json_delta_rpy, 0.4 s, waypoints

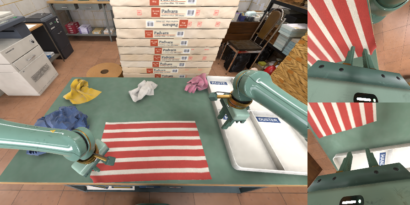R 430 -294 958, 0 0 -100, 100 -1 0, 40. L 285 217 861, 0 0 -100, -86 50 0, 24. Base. Head 0 48. Camera 133 0 1409, 67 0 -74, 0 -100 0

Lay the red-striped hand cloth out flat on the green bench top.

{"right": {"position": {"x": 0.0, "y": 0.0, "z": -0.1}}, "left": {"position": {"x": 8.4, "y": 6.8, "z": -4.2}, "rotation": {"roll": 0.0, "pitch": 0.1, "yaw": 16.4}, "grip": 0.08}, "base": {"forward": 0.2, "left": -0.1, "turn_left": 0.0}, "head": {"pan": -0.1, "tilt": 0.0}}
